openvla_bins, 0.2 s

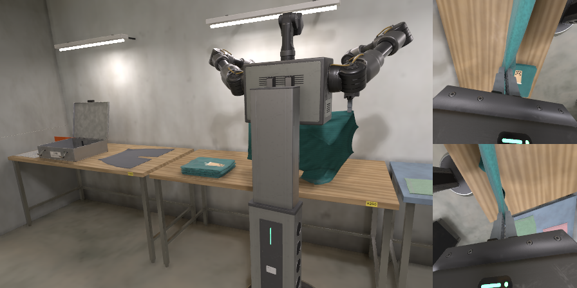R 752 -191 1554, 8 96 27, 55 -27 79, 4. L 243 -241 1892, 8 96 27, -55 27 -79, 5. Base. Camera 646, -6 -97 -23

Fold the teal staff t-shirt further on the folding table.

138 141 145 130 128 127 15 137 142 145 130 128 127 0 128 128 128
